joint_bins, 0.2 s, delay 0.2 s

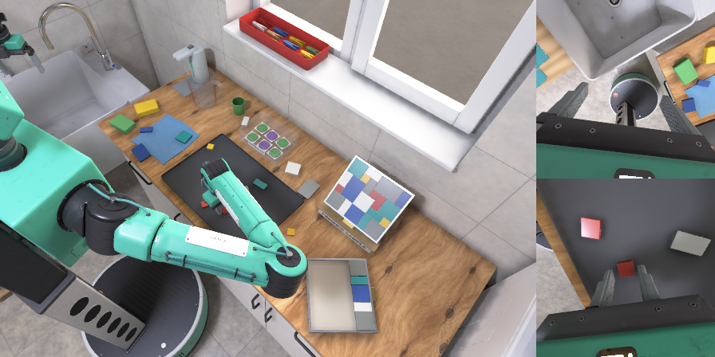R joints 60 71 -83 135 -112 82 -9, 374 -298 35, 0 0 -100, 96 -28 0, 36. L joints 106 98 -80 123 -77 112 -116, 348 507 303, 0 0 -100, 59 -80 0, 110. Torso joints 694. Base. Camera -38 -731 1065, 48 29 -83, 52 -85 0

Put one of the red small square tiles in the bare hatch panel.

126 128 127 127 126 126 128 82 128 128 128 128 128 128 128 255 128 128 128 128
